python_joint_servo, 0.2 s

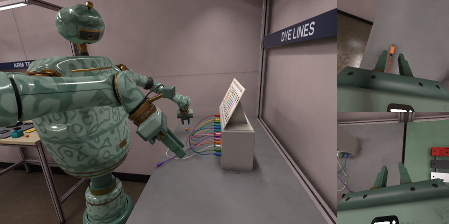R joints 109 67 -107 135 81 -74 82, 445 -232 306, 59 17 -79, 26 -97 -1, 30. L joints 18 77 -42 95 73 -92 148, 330 602 71, -4 48 -87, 99 10 1, 30. Torso joints 437. Base. Camera 531 -637 528, -25 93 -28, 97 23 -8
right.servo_j([1.897, 1.173, -1.860, 2.358, 1.411, -1.286, 1.434])
right.gripper.move(0.030)
left.servo_j([0.309, 1.337, -0.741, 1.651, 1.267, -1.601, 2.578])
left.gripper.move(0.030)
torso.move(0.437)
base.move(0.000, 0.000, 0.000)

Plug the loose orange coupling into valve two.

right.servo_j([1.897, 1.172, -1.860, 2.358, 1.412, -1.286, 1.434])
left.servo_j([0.309, 1.310, -0.747, 1.611, 1.242, -1.588, 2.558])
